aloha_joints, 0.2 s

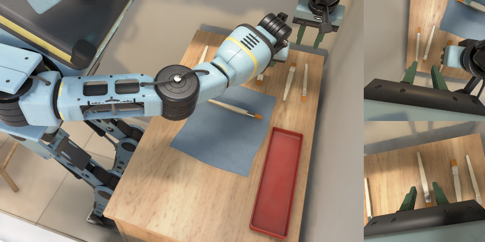R joints 115 -16 -82 45 95 -69 -32, 561 215 50, 0 47 -88, 100 1 0, 41. L joints 129 15 -82 49 -98 107 -63, 663 198 163, 1 14 -99, -100 8 0, 36. Torso joints 363. Base. Camera 537 -609 771, -17 58 -79, 96 27 -1
[2.251, 0.266, -1.430, 0.850, -1.707, 1.872, -1.097, 0.33, 2.014, -0.271, -1.435, 0.791, 1.655, -1.210, -0.566, 0.37, 0.363, 0.000, 0.000, 0.000]

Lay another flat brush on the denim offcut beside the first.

[2.251, 0.266, -1.430, 0.850, -1.707, 1.872, -1.097, 0.33, 2.012, -0.270, -1.436, 0.792, 1.653, -1.208, -0.565, 0.37, 0.363, 0.000, 0.000, 0.000]
